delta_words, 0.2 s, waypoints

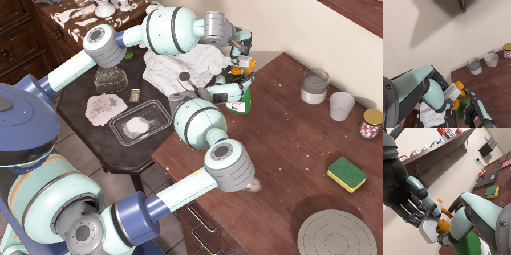R 66 1056 994, 41 17 90, 91 -4 -41, 36, tips 16 12 124, 15 83 125, 6 43 73, -10 41 65. L 66 1013 1004, -1 100 0, -56 0 -83, 18, tips 14 -27 124, 19 -60 126, 4 -60 125, -13 -58 121. Camera 1286, -6 80 60, 100 7 0

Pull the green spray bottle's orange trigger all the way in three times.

R left 3 away 1 close 24t502530494i503471494m500500497r500500497 L left 1 up 2 close 15t503465486i500524489m500506498r501505498
